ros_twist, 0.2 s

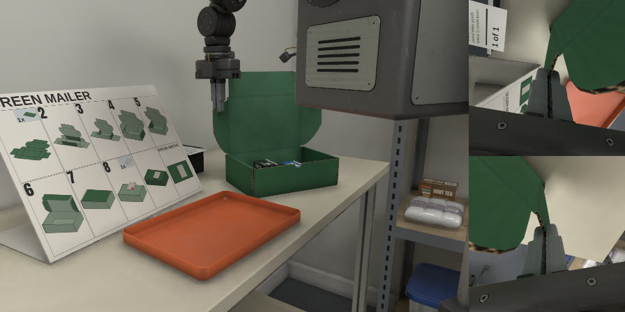R 598 -201 206, -4 0 -100, 85 -52 -3, 2. L 599 96 206, -3 1 -100, -86 -51 3, 2. Base. Camera -294 458 308, 89 -40 -23, -42 -91 -1

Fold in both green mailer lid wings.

right_twist: {linear: {x: -0.098, y: 0.045, z: -0.010}, angular: {x: 0.02, y: -0.39, z: -1.70}}
right_gripper: {position: 0.000}
left_twist: {linear: {x: -0.097, y: -0.048, z: -0.010}, angular: {x: -0.05, y: -0.38, z: 1.72}}
left_gripper: {position: 0.000}
cmd_vel: {linear: {x: 0.000, y: 0.000}, angular: {z: 0.00}}
